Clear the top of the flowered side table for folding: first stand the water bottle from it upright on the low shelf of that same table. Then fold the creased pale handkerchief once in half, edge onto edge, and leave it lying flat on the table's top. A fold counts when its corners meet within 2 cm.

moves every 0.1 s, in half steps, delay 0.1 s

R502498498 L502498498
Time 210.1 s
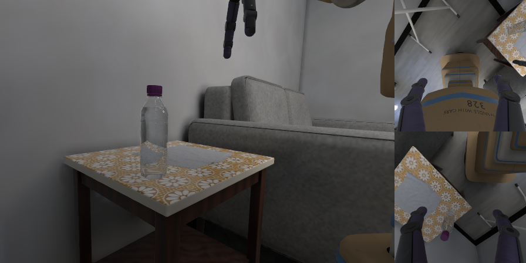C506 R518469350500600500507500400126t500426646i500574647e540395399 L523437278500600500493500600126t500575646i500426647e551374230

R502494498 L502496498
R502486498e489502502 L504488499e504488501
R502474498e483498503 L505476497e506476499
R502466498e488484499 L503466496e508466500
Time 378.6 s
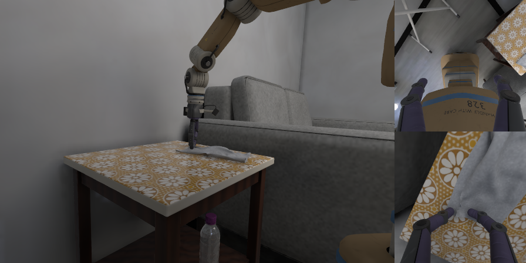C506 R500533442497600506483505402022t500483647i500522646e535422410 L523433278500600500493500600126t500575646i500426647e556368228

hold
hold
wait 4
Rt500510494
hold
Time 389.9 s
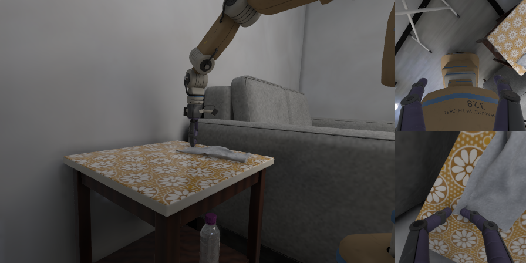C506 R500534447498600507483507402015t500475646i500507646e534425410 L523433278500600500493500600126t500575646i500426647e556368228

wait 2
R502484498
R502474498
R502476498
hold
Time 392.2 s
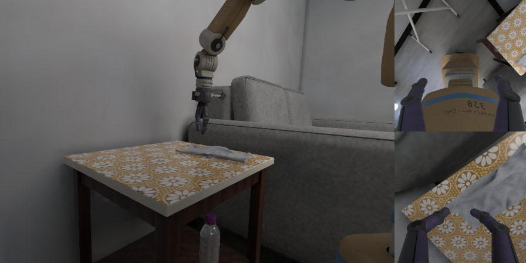C506 R507519441496600503528504404040t500471646i500528647e542408410 L523433278501600500493500600126t500575646i500426647e556368228

R521484476498464498500
R521486476498466500500
R519488477498468500500
R519488479498470500500
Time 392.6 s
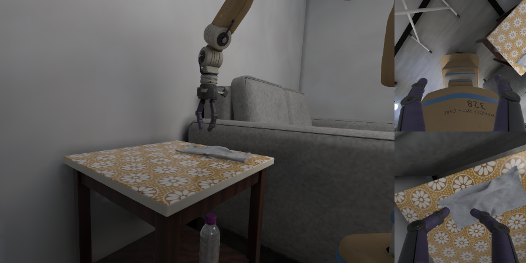C506 R511516436496600501551503414040t500471646i500528647e544402409 L523433278501600500493500600126t500575646i500426647e556368228

R516488481498470500500
R514490482498474500500
R516492483498476498500
R513490484498478500500e492492490
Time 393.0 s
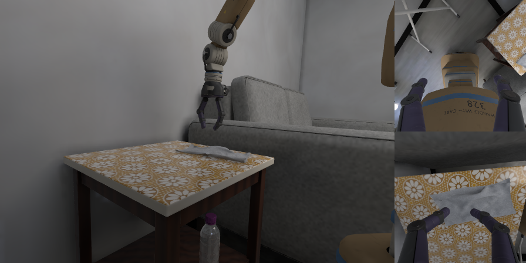C506 R515515432496600499570502428040t500471646i500528647e545398407 L523433278501600500493500600126t500575646i500426647e556368228

R512490484498480500500
R511492486498482500500
R510492490498484500500
R510494492498488500500
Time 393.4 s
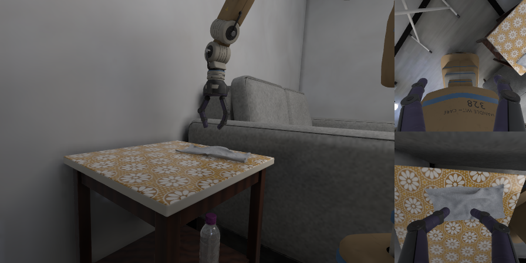C506 R517514429497600498579501439040t500471646i500528647e544396405 L523433278501600500493500600126t500575646i500426647e556368228

R508494491500490500500
R506494493500492500500
R505494495500494500500
hold
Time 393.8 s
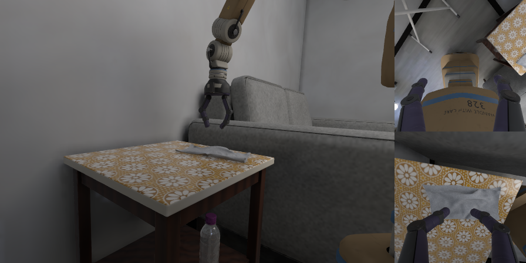C506 R518513428497600497583500445040t500471646i500528647e544395405 L523433278500600500493500600126t500575646i500426647e556368228

hold
hold
R500498498500502500500t500505500i500495500
R498498498500506500500
R496498497500510500500t500505500i500495500
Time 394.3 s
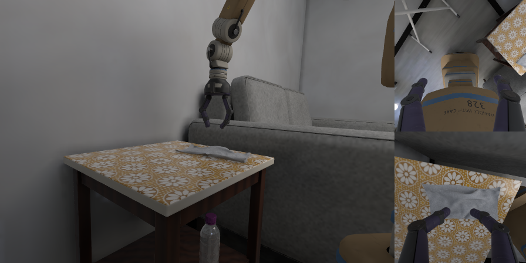C506 R518513428498600497583500445035t500474646i500526647e544395405 L523433278500600500493500600126t500575646i500426647e556368228

R495498497500512500500t500505500i500495500
R493500496500514500500t500506498i500491497
R491500496500516500500t500502500i500497500
R491500496500518500500t500506498i500491497
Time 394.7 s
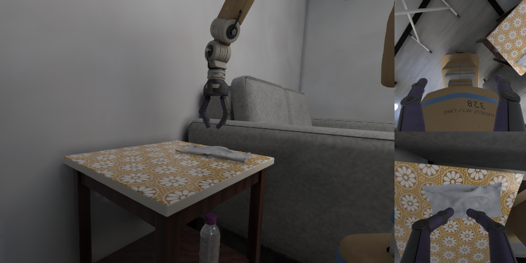C506 R516514427498600497577500436020t500481645i500517645e544396405 L523433278500600500493500600126t500575646i500426647e556368228

R491502496500520500500t500498501i500502501
R489502496502522500500t500499501
R487502495502524500500
R487502495500526500500i500502501
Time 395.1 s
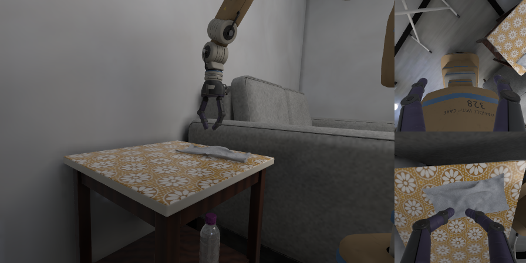C506 R514515427497600498567500426021t500480646i500518646e544398406 L523433278500600500493500600126t500575646i500426647e556368228

R485502495500528500500
R483502494500530500500
R483504494500532500500
R481504494500534500500
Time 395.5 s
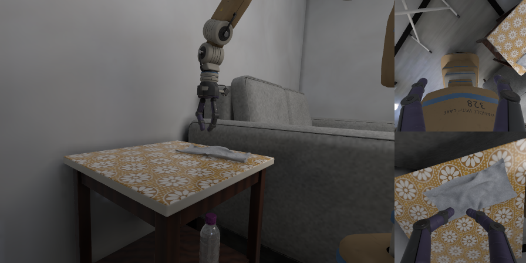C506 R510516426497600498547500412022t500480646i500519647e543400407 L523433278500600500493500600126t500575646i500426647e556368228

R481504494500536500500
R479504494500538500500
R479506494502538500500
R479506494502540502500
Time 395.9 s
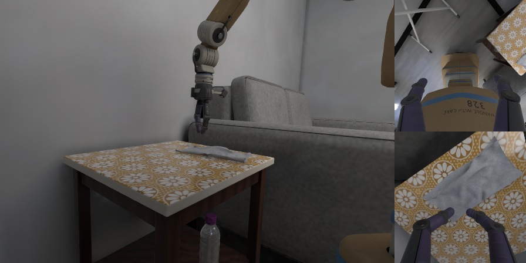C506 R505518425497600499522500402022t500480646i500519647e541404408 L523433278500600500493500600126t500575646i500426647e556368228

R481506492500538500500e484516499
R479504494500538500500e480516496
R479504494500536500500
R483506494500534502500
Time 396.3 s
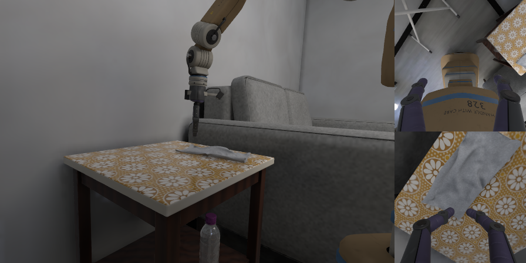C506 R501520424497600500497500400022t500480646i500519647e539406407 L523433278500600500493500600126t500575646i500426647e556368228

R485506495500530500500
R485506495500528500500
R483504494502528500500
R487506495502526500500
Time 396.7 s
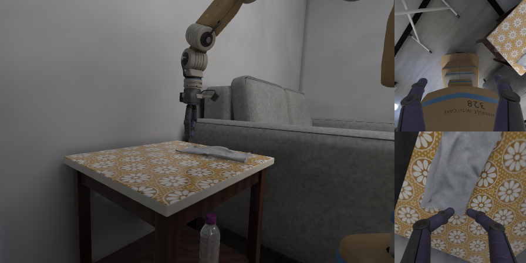C506 R497522423497600501473500404022t500480646i500519647e536410407 L523433278500600500493500600126t500575646i500426647e556368228

R486506497500522502500
R488506498500520502500
R491506496500520500500
R491508496500516500500
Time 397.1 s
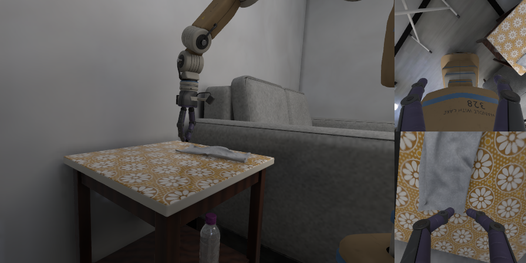C506 R494524423497600501459500409022t500480646i500519647e534412407 L523433278500600500493500600126t500575646i500426647e556368228

R490510498500514500500
R492510498500512500500
R495510497500510500500
R495508497502508502500
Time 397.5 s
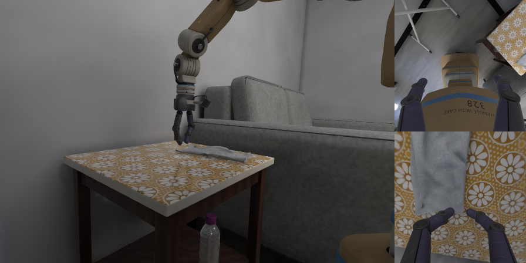C506 R492527422498600501450500414022t500480646i500519647e532416406 L523433278500600500493500600126t500575646i500426647e556368228

R496504499502506502500
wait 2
R502496498500500500500
hold
R500498500
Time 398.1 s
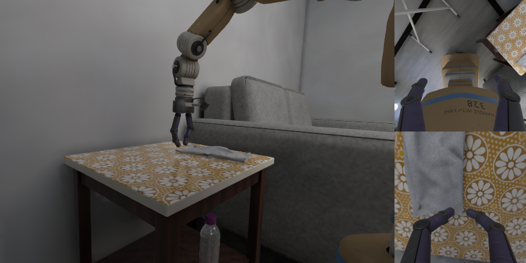C506 R491529422497600502447500415022t500480646i500519647e531417406 L523433278500600500493500600126t500575646i500426647e556368228

R497504504504500499500
R493514505507502495500
R495520503
R498518502502500498500
